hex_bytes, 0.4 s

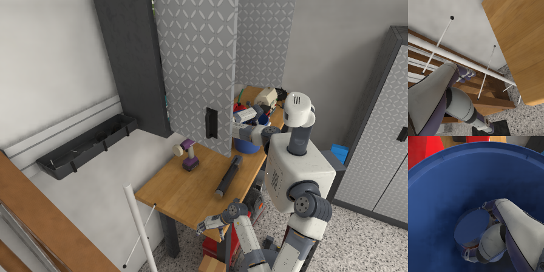R 299 946 1478, -56 82 12, 71 40 58, 72, tips 15 4 124, 21 91 125, 4 91 125, -13 90 122, -27 88 110. L 2 1025 639, -13 97 -21, 95 6 -32, 96, tips 15 12 123, 21 -106 124, 4 -106 125, -13 -107 122, -28 -104 102. Base. Camera 1117, -2 57 82, 100 3 0

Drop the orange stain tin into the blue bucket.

7FD80B81780080080068F800800800800800800800800800800800800800800800800800800800800800000800800800800800800800800800800800800800800800800800800
